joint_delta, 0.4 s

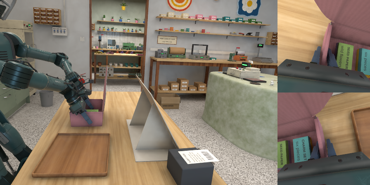R joints 80 34 -105 102 41 -64 85, 535 -126 832, 55 0 -84, 1 -100 0, 20. L joints 74 32 -99 101 39 -68 83, 533 108 831, 54 0 -84, 0 -100 1, 21. Torso joints 385. Base. Camera 595 -1142 1244, 18 95 -24, 98 -17 5

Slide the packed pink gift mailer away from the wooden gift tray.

R499500500499499501500489 L500500500500500500500488 B500500500
